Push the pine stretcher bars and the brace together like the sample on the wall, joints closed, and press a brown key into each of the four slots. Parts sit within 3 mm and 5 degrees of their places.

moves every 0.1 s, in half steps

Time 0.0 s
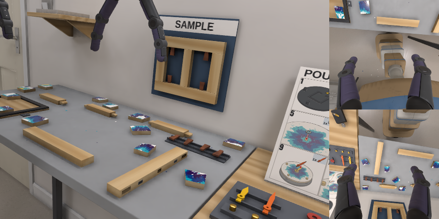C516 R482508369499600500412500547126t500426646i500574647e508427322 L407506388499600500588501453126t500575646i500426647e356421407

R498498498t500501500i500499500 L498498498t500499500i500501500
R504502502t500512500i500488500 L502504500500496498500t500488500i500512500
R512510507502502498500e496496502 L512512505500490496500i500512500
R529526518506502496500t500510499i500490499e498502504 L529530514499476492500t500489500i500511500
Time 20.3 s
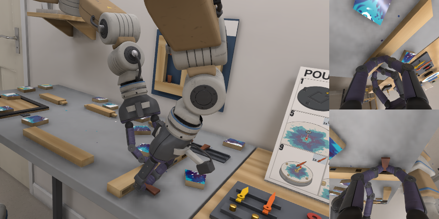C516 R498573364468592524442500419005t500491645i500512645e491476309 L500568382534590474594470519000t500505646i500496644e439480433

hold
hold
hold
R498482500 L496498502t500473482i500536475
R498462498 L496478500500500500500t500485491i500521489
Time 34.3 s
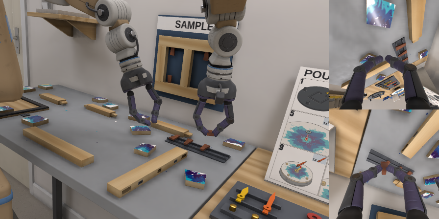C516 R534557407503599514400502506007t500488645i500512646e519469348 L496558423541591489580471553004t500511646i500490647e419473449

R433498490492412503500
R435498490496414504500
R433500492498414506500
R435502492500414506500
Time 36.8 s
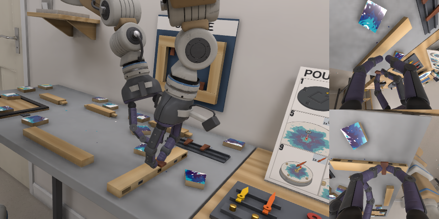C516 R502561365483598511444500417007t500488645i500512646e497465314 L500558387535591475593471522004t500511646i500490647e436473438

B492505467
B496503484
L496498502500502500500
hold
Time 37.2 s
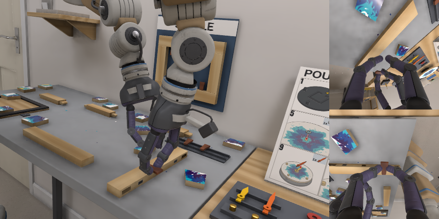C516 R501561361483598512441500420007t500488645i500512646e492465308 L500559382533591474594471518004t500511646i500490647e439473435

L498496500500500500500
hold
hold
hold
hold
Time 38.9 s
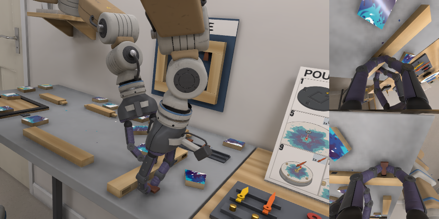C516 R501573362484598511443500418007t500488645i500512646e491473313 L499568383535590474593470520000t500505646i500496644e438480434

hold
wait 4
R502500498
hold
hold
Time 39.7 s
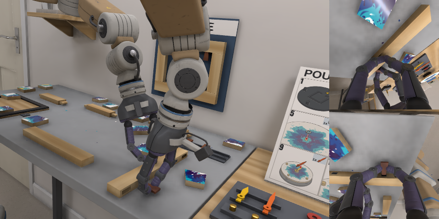C516 R501573362484598512443500418007t500488645i500512646e491473313 L499568383535590474593470520000t500505646i500496644e438480434

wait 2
R498498500
R496498500
R494498502
R492498503
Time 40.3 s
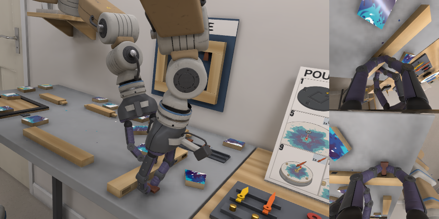C516 R500573362484598511443500418007t500488645i500512646e491473313 L499568383535590474593470520000t500505646i500496644e438480434

R492498504
hold
hold
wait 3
R496500500500498502500
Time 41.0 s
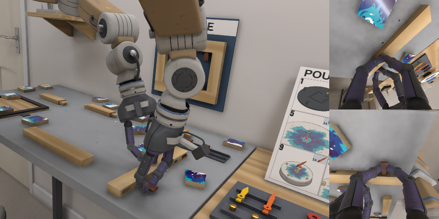C516 R500573363484598511443500418007t500488645i500512646e491473313 L499568383535590474593470520000t500505646i500496644e438480434

R494500502502498502500
R490500505502500502500
R490500507
hold
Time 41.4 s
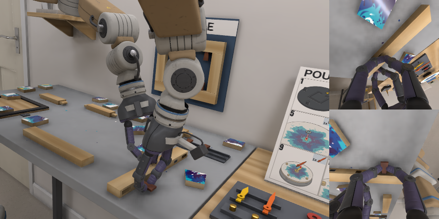C516 R499573364483598512443500418007t500488645i500512646e491473313 L499568383535590475593470520000t500505646i500496644e438480434

R494498502
hold
hold
hold
L498498500500500500500
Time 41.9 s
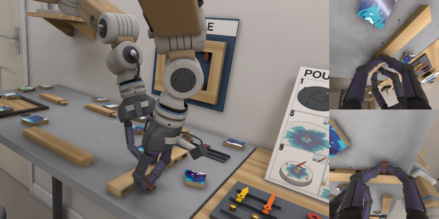C516 R499573364482598512443500418007t500488645i500512646e491473313 L499568383535590475593470520000t500505646i500496645e438480434

hold
Li500540469
hold
L496496500
hold
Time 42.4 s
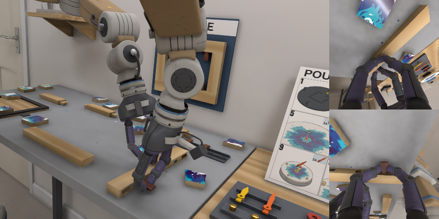C516 R498573364482598512443500418007t500488645i500512646e491473313 L499568383534590475593470520000t500505646i500495646e438480435

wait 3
R498498498t500515493i500476488 Lt500475483i500536473
R500498496t500501500i500499500 Lt500495494i500514490
R502498496t500498500i500502500 Lt500519500i500484500
R502496496t500496500i500504500 L498496500t500526501i500473501
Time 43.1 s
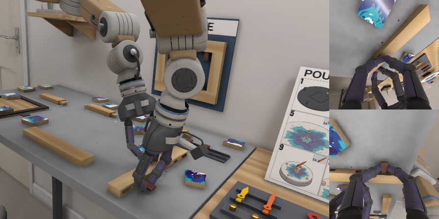C516 R499572364482598512443500418011t500486646i500514646e491473312 L499568383534590475593470520000t500509644i500495644e438480435

R500482498t500494500i500507500 L498482502t500523502i500473503
R496462500t500493500i500507500 L494466504i500479502
R488434503t500496500i500504500 L491444511500498502500i500485501
R477416510500500502500 L487430519500496504500i500496500
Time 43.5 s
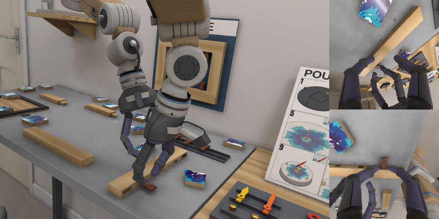C516 R499565364482598513443500418025t500479646i500520646e491468310 L499561384534590475593470521048t500532646i500468646e438476437

R453424521502500504500 L477442542501490510500t500501500
R430450533504498506500 L462470567503484516500i500502500
R413474544505498510500 L450486589503480520500
R399490552505498512500 L443494606503476522500
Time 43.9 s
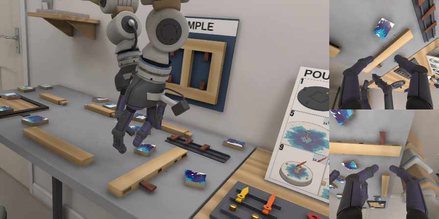C516 R486554370479597515444500417025t500479646i500520646e491462310 L492554397528594479593479530049t500533646i500467646e435469447

R391500557505498512500 L441498614506474524500
R393502555507498510500 L441498610508474524500
R391508553509498509500 L439496612510472523500e471478548
R393512553509498509500 L437496610510472523500
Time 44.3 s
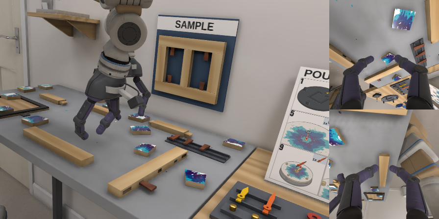C516 R463555382472594519445500417025t500479646i500520646e489467318 L480553421516598488588491547049t500533646i500468646e428466460

R397516551507498510500 L437498610510472523500
R409516546505500510500 L441500608511472523500
R434510532504500508500 L441502608513472521500e476484526
R461506518504500504500e489512519 L441506606513472521500e479486521
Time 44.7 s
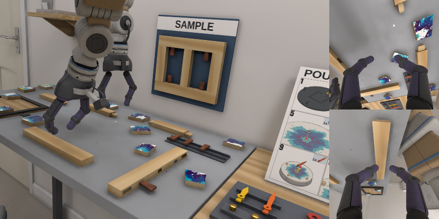C516 R444558392466591522445499416025t500479646i500520646e484474328 L467554445502600497577500564049t500533646i500468646e421463469

R482502507 L441510608513472519500e479492519
R494498500 L444516604515472517500e485504515
L444520600515474517500
L450520589515478515500
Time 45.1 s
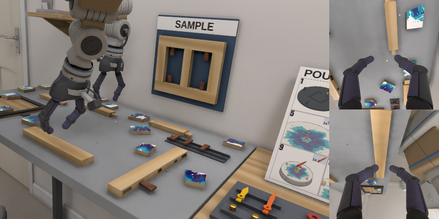C516 R442559393465591523445500416025t500479646i500520646e483474329 L455558468489599506562503578049t500533646i500468646e416462474

L462514565513484511500
L477508542508490505500
L489500517504496502500
hold
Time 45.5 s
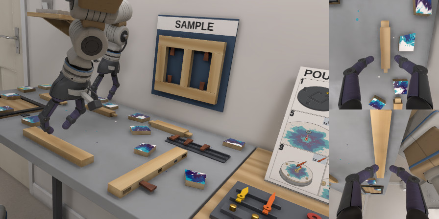C516 R442559393465591523445500416025t500479646i500520646e483474329 L449560479483598510555501583049t500533646i500468646e414464475

hold
hold
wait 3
L500498494
L499498492
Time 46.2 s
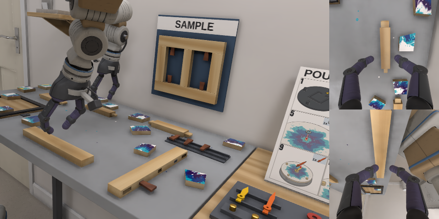C516 R442559393465591523445500416025t500479646i500520646e483474329 L449560478483598510555501583049t500533646i500468646e415464475

hold
hold
hold
Rt500509500i500491500 L502514498
Rt500503500i500495499 L504534500500502500500
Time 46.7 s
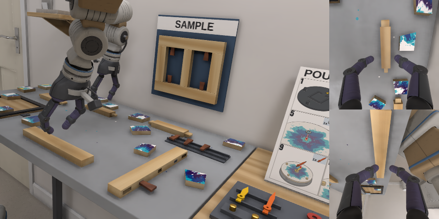C516 R442559393465591523445500416021t500481646i500519646e483474329 L449562478483598510556501583049t500533646i500468646e415465475

Rt500513495i500480492 L504542500
Rt500504500i500496500 L504538500502502500500
Rt500502501 L502530500
Rt500499503i500504504 L500518498
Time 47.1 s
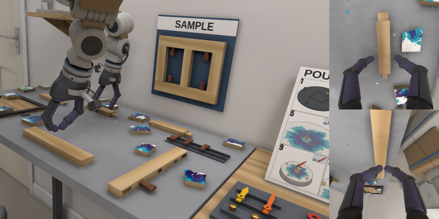C516 R442559393465591523445500416004t500489645i500509645e483474329 L451570479483598511557501582049t500533646i500468646e418471473

Rt500506497i500490496 L498508498
Rt500518491i500474486
Rt500499501i500502501
hold
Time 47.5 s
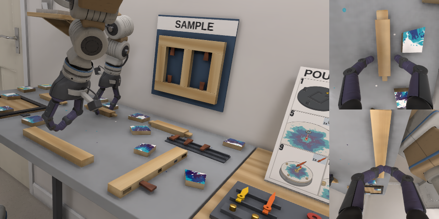C516 R442559393465591523445500416000t500492644i500504644e483474329 L451572479483598511557501582049t500533646i500468646e418472472

hold
hold
Lt500494500i500506500
Lt500488500i500512500
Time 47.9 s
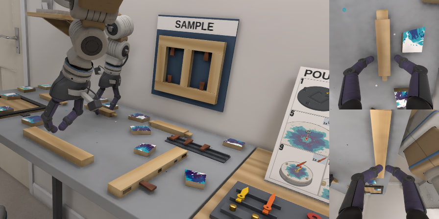C516 R442559393465591523445500416004t500489646i500510646e483474329 L451572479483598511557501582046t500531646i500469646e418472472

Lt500488500i500512500
Lt500488500i500512500
Lt500496499i500505499
Lt500486494i500521491
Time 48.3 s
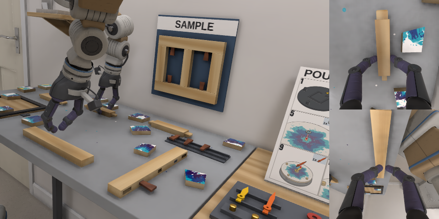C516 R442559393465591523445500416004t500489646i500510646e483474329 L451572479483598511557501582026t500521647i500478647e418472472

Lt500475487i500537480
Lt500470483i500543474
L498494496t500471484i500542475
L498480496t500470484i500543474
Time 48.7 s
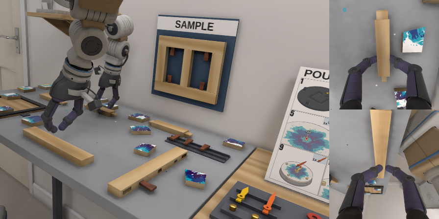C516 R442559393465591523445500416004t500489646i500510646e483474329 L451571479483598511557501582023t500519645i500479646e418472473

L500462496i500544474
L499438492500494500500t500471485
L499424480500486498500
L501438460500468496500e500456496
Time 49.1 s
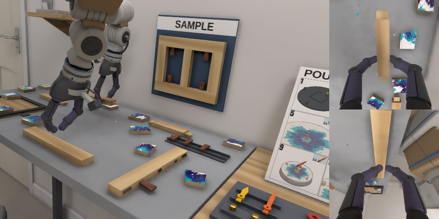C516 R442559393465591523445500416004t500489646i500510646e483474329 L451559476484598510550500586023t500519645i500479646e416465474

L504460438500446494500e507470490
L505482418498430494500e513484485
L504494406496420494500e513500487
L504498400496412496500e517504483
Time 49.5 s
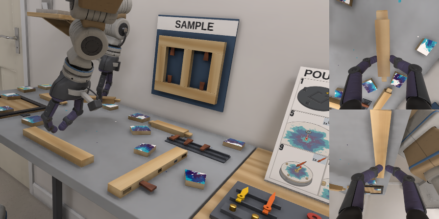C516 R442559393465591523445500416004t500489646i500510646e483474329 L452556458486599500500500600023t500519645i500479646e417461472

L504502400496410498500e515514487
L504508402496414502500
L504512402494414504500
L504512408494418504500
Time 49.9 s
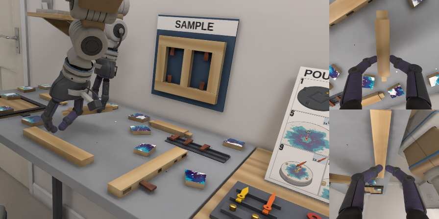C516 R442559393465591523445500416004t500489646i500510646e483474329 L453558438488599489441501581023t500519645i500479646e420465470

L505512416494426506500
L502508436496446506500
L501504460496466504500
L499500482498484500500
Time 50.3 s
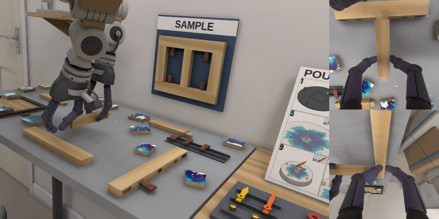C516 R442559393465591523445500416004t500489646i500510646e483474329 L454560426489598483417500556023t500519645i500479646e423471467

hold
L498498498
hold
hold
hold
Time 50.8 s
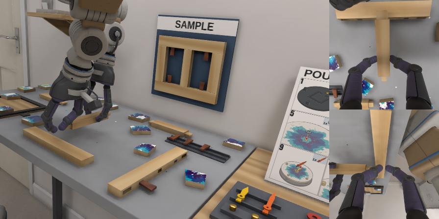C516 R442559393465591523445500416004t500489646i500510646e483474329 L454561426489598483416501555023t500519645i500479646e423472468

R500510500t500505500i500496500 L500510500
R500524502500502500500 L502524502
R500532504t500505500i500495500 L502534504500502500500
R502532504502504500500t500503498i500495498 L502534504
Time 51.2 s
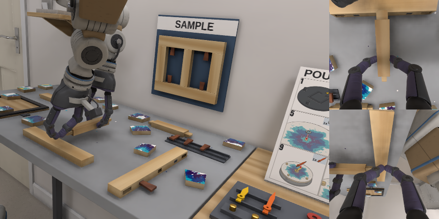C516 R442564394465591523445500417000t500493646i500507647e482477330 L454566427489598483417501556023t500519645i500479646e423475467

R500530500t500513493i500481490 L500530502
R500524498t500523486i500467478 L500524498
R498516498t500530480i500459468 L500516496e505504492
R498512496500500500500t500528481i500460469 L498508496
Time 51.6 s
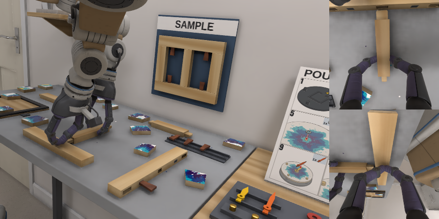C516 R443568395465591524444501417000t500496644i500506645e482481330 L455572427489598483417501556023t500519645i500479646e424478466

R498516496 L498502498
R498518496
hold
Rt500527482
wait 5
L498496502
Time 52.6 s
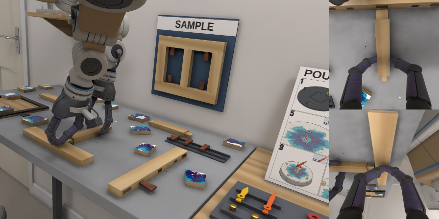C516 R443568395465590524444501417000t500496644i500506645e482481330 L455572427489598483417501556023t500519645i500479646e424478465

hold
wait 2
L498498498t500471486i500544473
L496498496
L494498494
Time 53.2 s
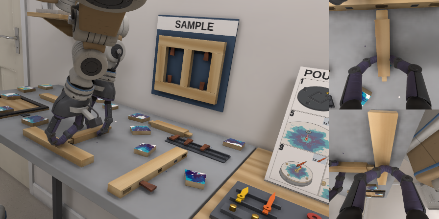C516 R443568395465590524444501417000t500496644i500506645e482481330 L454572427489598483417501556023t500519645i500479646e424478466

L492498493
L491498491
L491498491
L491496489
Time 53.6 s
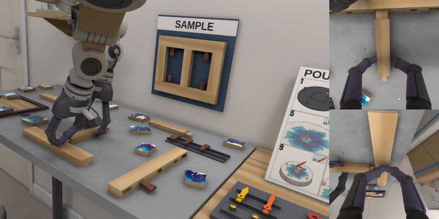C516 R443568395465590524444501417000t500496644i500506645e482481330 L453572426489598483417501556023t500519645i500479646e424478466

L491496489
L491498489
L491498489
L491498489
